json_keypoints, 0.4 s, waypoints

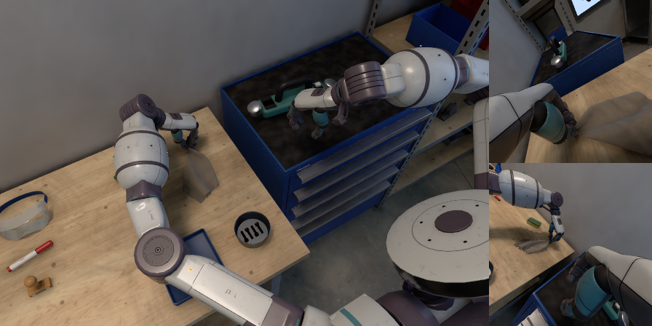R 637 -29 235, 1 0 -100, 93 37 1, 40, tips 21 28 154, 30 88 155, 6 88 155. L 912 255 44, -1 0 -100, -10 100 0, 0, tips 19 -50 153, 29 -65 155, 7 -57 152. Camera 121 438 1032, 51 -26 -82, -49 -87 -3
{"right": {"points": [635.6, -28.9, 354.9, 609.4, -40.5, 234.5, 665.4, -18.3, 235.3], "thumb": [20.9, 27.6, 153.5], "index": [29.6, 88.0, 154.7], "middle": [5.6, 88.3, 154.7]}, "left": {"points": [913.6, 255.4, 163.7, 911.0, 265.2, 43.7, 912.9, 245.3, 43.7], "thumb": [19.3, -50.1, 153.5], "index": [29.4, -65.4, 155.3], "middle": [6.9, -57.4, 152.5]}}

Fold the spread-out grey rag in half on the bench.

{"right": {"points": [635.7, -28.7, 354.8, 609.5, -40.2, 234.5, 665.5, -17.9, 235.2], "thumb": [20.9, 27.4, 153.5], "index": [29.6, 87.8, 154.8], "middle": [5.7, 88.5, 154.8]}, "left": {"points": [947.4, 250.0, 144.6, 945.4, 260.2, 24.7, 947.4, 240.3, 24.6], "thumb": [25.7, -85.6, 136.8], "index": [28.8, -41.9, 144.1], "middle": [7.0, -50.0, 148.7]}}
